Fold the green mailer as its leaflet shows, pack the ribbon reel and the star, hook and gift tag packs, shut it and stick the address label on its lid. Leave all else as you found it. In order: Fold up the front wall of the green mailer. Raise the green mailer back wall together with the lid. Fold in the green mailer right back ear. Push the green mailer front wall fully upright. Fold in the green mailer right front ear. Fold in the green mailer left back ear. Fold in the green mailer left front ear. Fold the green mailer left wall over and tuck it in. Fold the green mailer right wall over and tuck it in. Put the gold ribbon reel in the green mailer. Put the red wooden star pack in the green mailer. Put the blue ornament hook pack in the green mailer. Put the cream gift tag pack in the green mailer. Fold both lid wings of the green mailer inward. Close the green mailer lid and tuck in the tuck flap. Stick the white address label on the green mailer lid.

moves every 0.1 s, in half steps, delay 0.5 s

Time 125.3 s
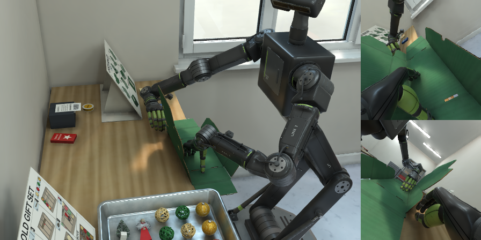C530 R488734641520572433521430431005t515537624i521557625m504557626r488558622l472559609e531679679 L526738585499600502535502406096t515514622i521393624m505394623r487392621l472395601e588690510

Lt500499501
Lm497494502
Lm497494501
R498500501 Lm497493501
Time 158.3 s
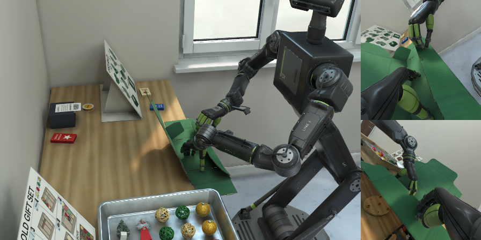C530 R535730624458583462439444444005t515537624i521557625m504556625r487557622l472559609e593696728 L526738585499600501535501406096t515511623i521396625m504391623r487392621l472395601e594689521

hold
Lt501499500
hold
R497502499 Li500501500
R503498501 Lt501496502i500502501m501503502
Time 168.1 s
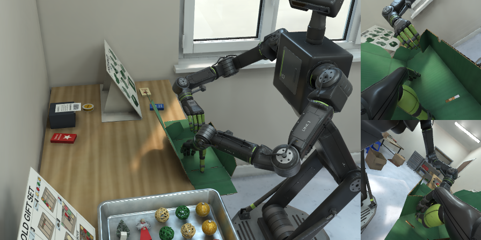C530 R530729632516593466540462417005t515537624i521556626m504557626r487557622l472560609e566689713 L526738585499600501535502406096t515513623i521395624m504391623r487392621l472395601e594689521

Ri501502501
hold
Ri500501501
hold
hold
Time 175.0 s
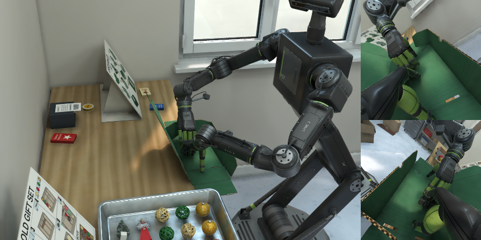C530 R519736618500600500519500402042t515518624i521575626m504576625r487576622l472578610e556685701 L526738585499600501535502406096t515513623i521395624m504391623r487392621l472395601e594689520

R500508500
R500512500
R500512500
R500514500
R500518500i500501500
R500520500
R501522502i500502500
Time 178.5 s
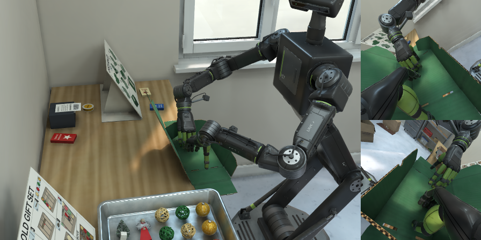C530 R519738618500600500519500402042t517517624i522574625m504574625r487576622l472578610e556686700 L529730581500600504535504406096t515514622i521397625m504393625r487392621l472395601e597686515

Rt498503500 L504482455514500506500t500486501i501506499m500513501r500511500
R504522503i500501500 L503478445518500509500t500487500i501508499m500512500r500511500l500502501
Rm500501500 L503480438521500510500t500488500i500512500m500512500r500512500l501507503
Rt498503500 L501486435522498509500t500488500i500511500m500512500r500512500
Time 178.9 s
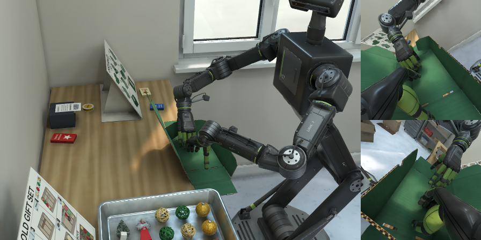C530 R519738618500600500519500402042t517517624i521574625m504574625r487576622l472578610e556686700 L529730580500600504535504406096t515512623i520401626m504396625r488395621l472397603e597686515

L496492435522498509500t500488500i500512500m500512500r500512500l501508503
Rt498504500 L494496434522500509500t500489500i500512500m500512500r500512500l500511501
Rt498505499 L490500436522500509500t500491500i500512500m500512500r500512500l500512500
Rt499506499i499500500 L484504437520500508500t500491500i500513500m500512500r500512500l500510499
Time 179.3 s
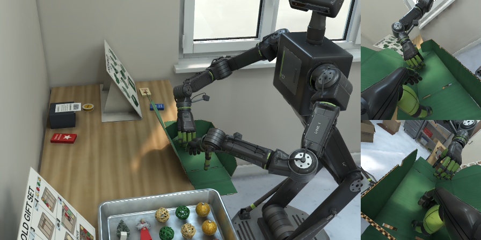C530 R518738618500600500519500402042t517517624i521573625m504574625r487576622l472578610e556686700 L530726571494599516535517408068t515495624i521412625m504412625r488411622l472403606e604685510

L484506450514500506500t500491500i500513500m500513500r500512500l500510500
Rt499508499i500499500m500499500 L486506464511500504500t500490500i500506500m500508500r500511500l500512500
Rt499511499i500498500 L491504482505500502500t500489500i500506500m500506500r500506500l500512500
Ri500497500 Lt500497499i500504499m500502499r500504500l500513500
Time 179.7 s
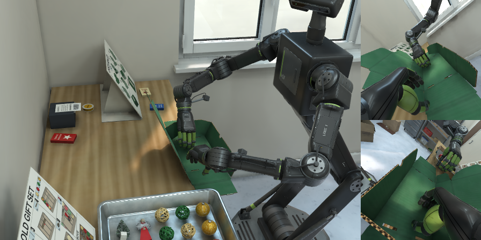C530 R518738618500600500519500402042t517517624i521573625m504575625r487576622l472578610e556686700 L529724558488594531534533412042t515483624i521426626m504425625r488424622l473413610e612686506

Lt501485494i499512496m500507497
Lt500496499i500503499m500502499
Rt499509499i499498500 Lt502482494i499508497m500505498
Rt499506500i499499500 Lt503473487i499513494m500506497
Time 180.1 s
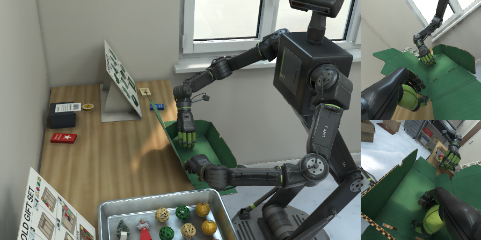C530 R518738618500600500519500402042t517517624i521573625m504574625r487576622l472578610e556686700 L525725547484589543532546417015t515471625i521440626m504441626r488440622l473430609e612688508

Rt499504500i499500500m500501500 L498498501t499504502i500496501m500498501
Rt499503500 L489500496t501497499i500504499m500499501
Ri500501500 L477502494t501509504i501497501m500496503
L462502490500502500500t500506503i501498501e454488516
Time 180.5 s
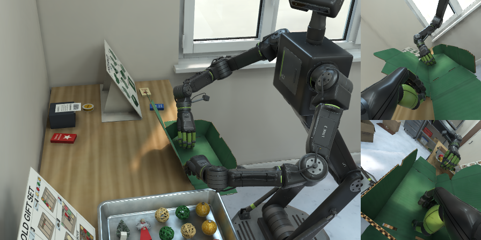C530 R518738618500600500519500402041t517518624i521573625m504574625r487576622l472578610e556686700 L525725547483589543532546417000t516461622i521448624m504445624r488443622l473441609e611688508

Rt499504500i500500501 L449504488m500498501
Rt499506500 L445508489500502500500
Ri500499501 L450514494500502500500
L462522510
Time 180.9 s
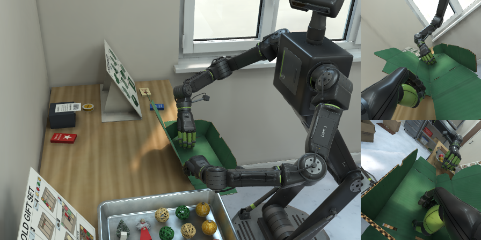C530 R519738618500600500519500402041t516518624i521573624m504574625r487576622l472578610e556686700 L524725546483589543532546417000t515457622i520446624m504446624r488443622l473441609e610688509

Rt499505500i500501500 L475528526
Rt498504500 L485526528
Rt498503500 L493518521
Rt498502500i499501500 L497508513
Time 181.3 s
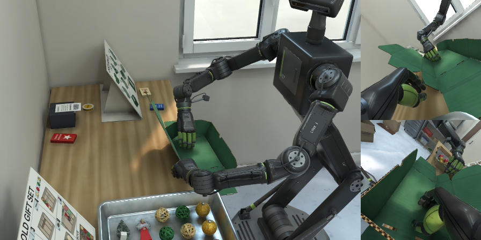C530 R518738618500600500519500402041t517518624i521573625m504574625r487576622l472578610e556686700 L513727544484589544531546417005t515463625i521444625m504444625r488443622l473441609e598685514

hold
Rm500501501
hold
Rt499503500 L503500501
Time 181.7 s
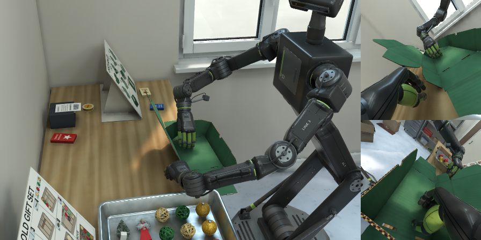C530 R518738618500600500519500402041t517518624i522573625m504574625r487576622l472578610e556686700 L508733548484589544531546417005t515463625i521444625m504444625r488443622l473441609e590685521

L508500503
L515498504
L525498510501498502500
L530496514
Rt498502500 L535494516503496501500
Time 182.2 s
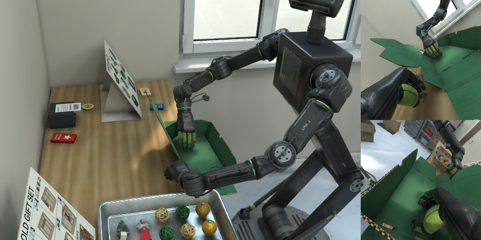C530 R518738618500600500519500402041t517518624i521573625m504574625r487576622l472578610e556686700 L508733549484589543531546417005t515463625i521444625m504444625r488443622l473441609e589685522

L534492519502492499500
L534490519500490500500i500499500e554508470
L531486518500490500500
L530484519500488500500
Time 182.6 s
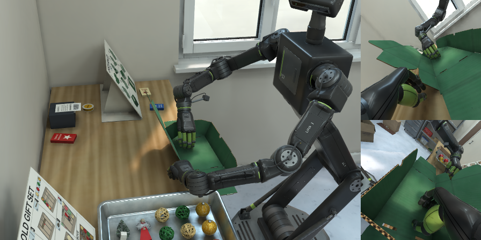C530 R518738618500600500519500402041t517518624i521573625m505574625r487576622l472578610e556686700 L512733550483589543531546417005t515463625i521444625m504444625r488443622l473441609e594688520

L527484522500484500500
L523486529500480500500
L522488534500478500500
L518490536500478500500
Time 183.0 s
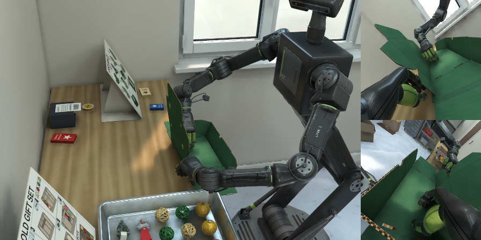C530 R518738618500600500519500402041t517518624i521573625m505574625r487576622l472578610e556686700 L519731554481588543536547419005t515463625i521444625m504444625r488443622l473441609e606691514

L512492537500478500500
Rt498502500i500503501 L508494538499480498500m500497501
L505494531497478499500i500498500
Rt498503500 L504496534496478497500i500498501
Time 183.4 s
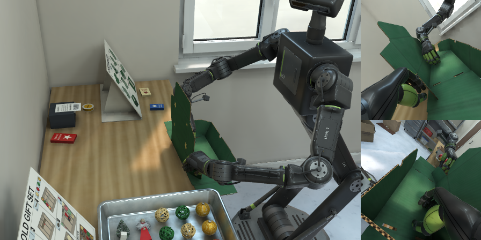C530 R518738618500600500519500402041t517518624i521573625m504574625r487576622l472578610e556685700 L524729559475589539547546425005t515463625i521444625m504444625r488443622l473441609e616691509

L502496535496480497500r500497500
L501494533495480498500
Rt498502500 L498498528495480498500
Ri501502500m500501500 L497498521496478497500
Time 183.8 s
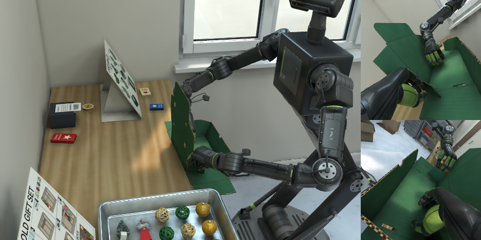C530 R518737618499600500519500402042t517516624i521573624m504573625r487576622l472578610e556685700 L526727564470589535560546434005t515463625i521444625m504444625r488445621l473441609e623690506

L502498495500504500500e499492494
Rt497502500 L502500486501514502500r500501500
Ri501502501 Li500500499
Rt497502501m499501501
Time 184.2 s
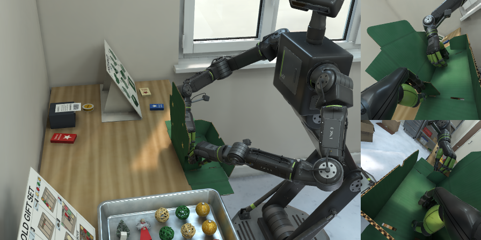C530 R518738618499600500518500402043t517517624i521574625m504575625r487576622l472578610e556686700 L527727570466590528570544444005t515463625i521443626m504443626r488443621l473441609e624689505

Rt497503501 Li500501500
Rt496503501 L499498503
Rm500501500 L498502505500496500500
Rt496503500 L497504508499494498500
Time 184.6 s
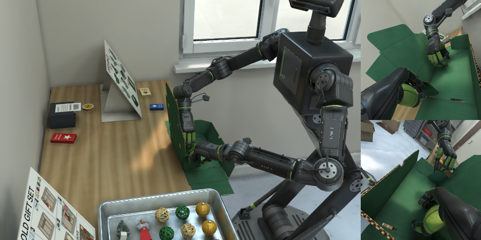C530 R518738618499600500518500402043t516517624i521575625m504575625r487576622l472578610e556686700 L527726570466590528570544444005t515463625i521443626m504443626r488442621l473441609e624690505

L499506512499492498500i501499500
R504522504499498498500t496503499 L499506512497490499500
Ri500503500 L498506510497490499500
L497504513499490498500
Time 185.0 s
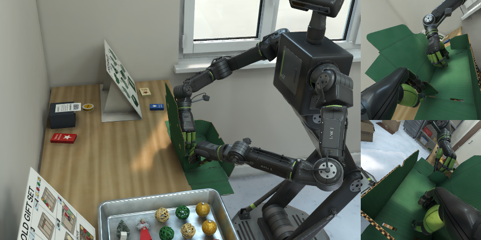C530 R518737618499600500518500402043t516517625i521575625m503576625r487576622l472578610e556685700 L527727570466590528570544444005t515463625i521444626m504443626r488443621l473441609e624690506

Rm501500500 L496504513499488498500i500499500
Ri500502501m501499500 L495504512496488497500
L496502513496488497500
Rt495503499 L496498513499486498500i499499500
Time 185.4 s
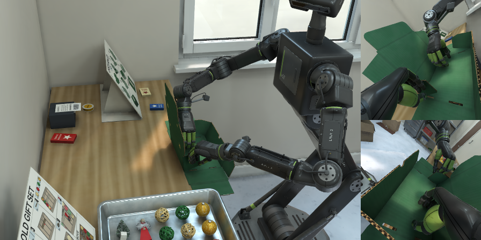C530 R518737618499600500518500402043t516518625i521575625m504576625r487576622l472578610e556685700 L527728572465590525574543448005t515463625i521444625m504443626r488443621l473441609e625694509

L496498513499486498500
L494498510499488498500i499500500
Rt496504500i500503501 L491498509499488498500
Rt497503500 L491498509498488496500
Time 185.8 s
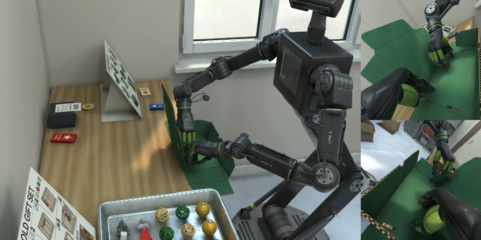C530 R518737618500600500519500402043t516517624i521575625m504576625r487576622l472578610e556685700 L526729574464591520579541455005t515463625i522443625m504443626r488443621l473441609e626700514

R504522503 L491496509496488497500i501500500
L490496507497488499500
Rt498503500i501504500 L490498507499488498500
L488500508499488498500m500499499
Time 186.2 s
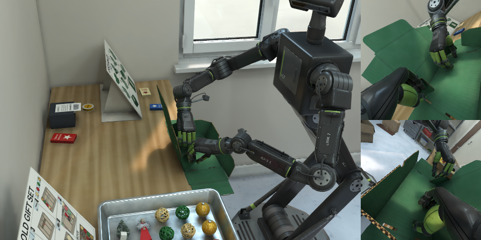C530 R518738618500600499519499402042t514518624i521575625m505575625r487576622l472578610e556686700 L525729576464592517583540462005t515463625i521443625m504444626r488443621l473441609e627705521

L488500508500490500500m500499500
L490500507500490500500
L489498505500490500500
L489498505500490500500
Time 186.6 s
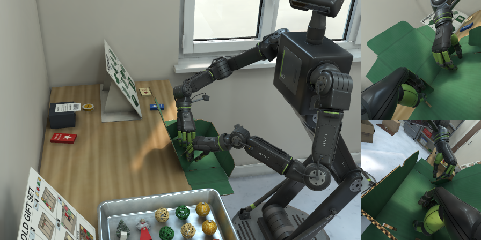C530 R518737618500600499519499402042t514518624i521575626m505575625r487576622l472578610e556686700 L523728578464593512588538470005t515463625i521444625m504444625r488443621l473441609e625709527

L491500504500490500500
Rt498502500 L495502503
Li499499501
Rt499501501
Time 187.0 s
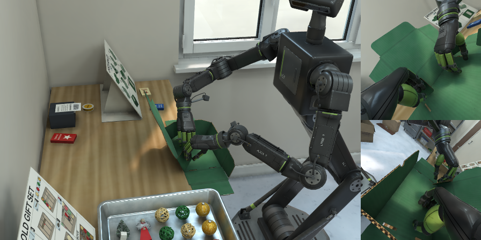C530 R518737618500600500519500402042t514519624i521576625m505575625r487576622l472578610e556686700 L521728580464593509590538477005t515463625i521444625m504443625r488443621l473441609e624712533

hold
hold
hold
Li501499500
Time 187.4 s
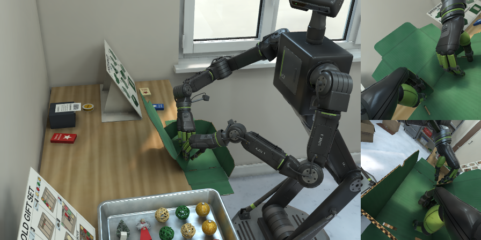C530 R518737618500600500519500402042t514519624i521576625m505575625r487576622l472578610e556686700 L519728580463593507591537482005t515463625i521444625m504443625r488443621l473441609e623714538

Rt499500500
hold
hold
hold
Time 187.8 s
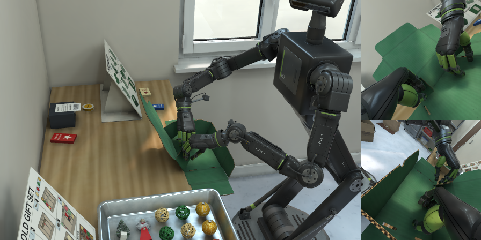C530 R518737618499600500519500402042t515519625i521576625m505575625r487576622l472578610e556685700 L519728580463593507591538482005t515463625i520444626m504443625r488443621l473441609e623714538

Rt499500500i500503501 Li500499500
hold
hold
Rt499500500
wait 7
Ri500504500
hold
hold
hold
Rt500500501m499500500
hold
Rm499501500
Rt500499500i499504501
hold
hold
Li499499501
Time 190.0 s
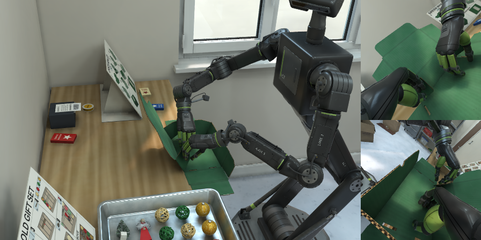C530 R518737618500600500519500402042t515519624i521576625m504575625r487576622l472578610e556685700 L519728580463593507591538482005t515463625i521443625m504443625r488443621l473441609e623714538

Rm501500500
hold
hold
Ri500505500 Li501499500
Rt501499500
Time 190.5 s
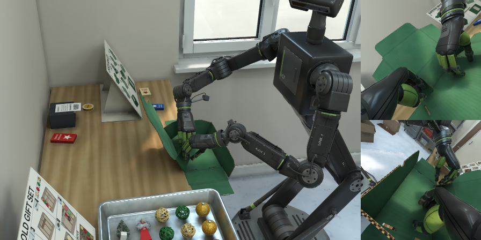C530 R518737618500600500519500402043t514518624i521575625m503576625r487576622l472578610e556685700 L519728580463593507591538482005t515463625i521443625m504443625r488443621l473441609e623714538

hold
Rt501499501i500505501
Li500500499
R504522504
Rt501499501
hold
Li500499501
L501498497500504500500
L504494489500510500500
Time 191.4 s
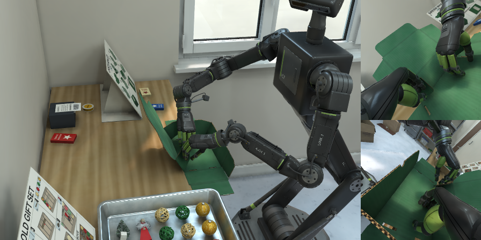C530 R518737618500600500519500402043t515518624i521575625m504576625r487576622l472578610e556685700 L519728580463593507591538482005t515463625i521443625m504443625r488443621l473441609e623714538

L506492481500518500500
Rt502498500 L508490476500528500500
Rt502497500 L508490471502532499500
Ri500504500 L510494470502532499500
L509496473502532499500
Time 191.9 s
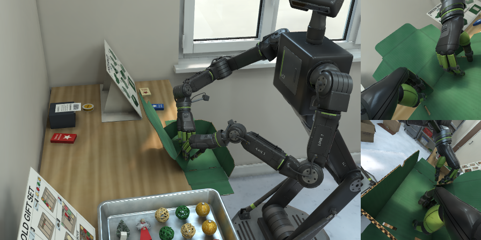C530 R518737618500600500519500402042t515519625i521576626m504576625r487576622l472578610e556685700 L519728580463593507591538481005t515463625i521443625m504443625r488443621l473441609e623714537

L507498474499532498500
L503498471499532498500
L500500469499532498500
Rm499499500 L498500465499532498500
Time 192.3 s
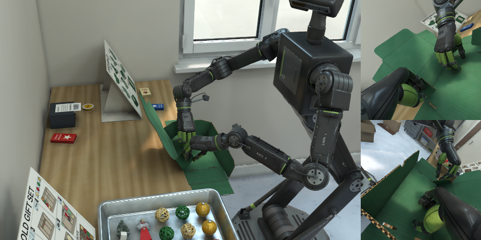C530 R518737618500600500519500402043t515518624i521576625m504576625r487576622l472578610e556685700 L521726576465593514586537465005t515463625i521443625m504443625r488443621l473441609e623706523

Ri500505501 L496500466498532496500
L495494473495532494500
Rt502498501 L497486486492530493500
L500472496488526490500
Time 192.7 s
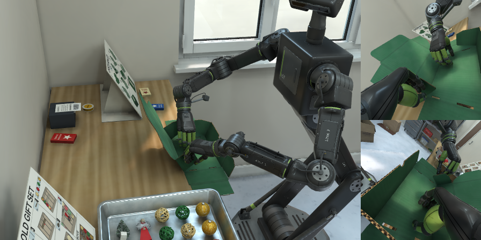C530 R518738618500600500519500402043t515518624i521575625m504576625r487576622l472578610e556685700 L523726570470593521575537445005t515463625i521443625m504443625r488443621l473441609e620694510

Rt501499501i500505501 L500458500486524489500
L498450505481522489500
L497452513478520487500e445460503
L497462517480516488500
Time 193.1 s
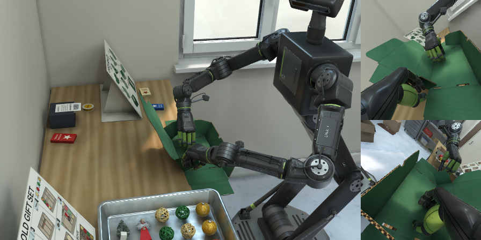C530 R518738618500600500519500402043t515518624i521575625m504575625r487576622l472578610e556685700 L522727563477594525563534430006t515463625i521443626m504443625r488443621l473441609e615687506

L496472515484510490500
L497484513490506494500
hold
Ri499505501 L501498502
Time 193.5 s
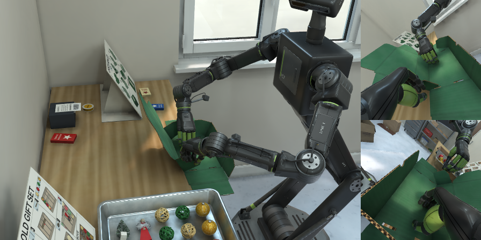C530 R518737618500600500519500402042t515518624i521575625m504575625r487576622l472578610e556685700 L522719562489598518548521415006t515463625i521443626m504443625r488443621l473441609e607682506

hold
L501498502
hold
hold
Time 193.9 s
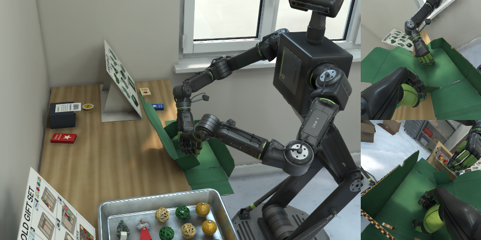C530 R518737618500600500519500402042t515518624i521575626m504575625r487576622l472578610e556686700 L522712564498600507542507409006t515463625i521443626m504443625r488443621l473441609e598676508

Ri500506500
L502498504
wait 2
L499500503498502501500t500498500i500502500m500501500l500502500
L497504513496512500500t500493500i500505500m500505500r500504500l500505500
Rt501498500 L494506523493524499500i500506500l500505500
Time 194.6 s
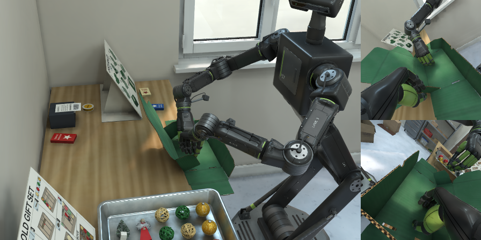C530 R518737618500600499519499402042t515518625i521575626m504575625r487576622l472578610e556686700 L522712564498600507541507409006t515463625i521443626m504443625r488443621l473441609e598676508

L493508530490528498500i500505500m500505500r500505500l500504500
L495510530490526498500t501488496i499506498m500503499
Ri499505501 L498506519495516498500t503479491i499512495m500505497
Lt503476489i499514494m501506497
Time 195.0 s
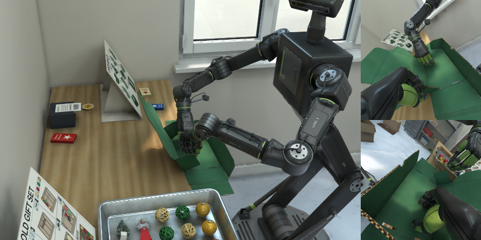C530 R518737618500600500519500402042t515518625i521576625m504575625r487576622l472578610e556685700 L522712565498600506541507409005t515463625i521443626m504443625r488443621l473441609e597676508

Ri499504501 Lt506466480i498521490m501509495
Rt501498501 Lt506465479i497522489m501510495
Rt501498501
Lt506469481
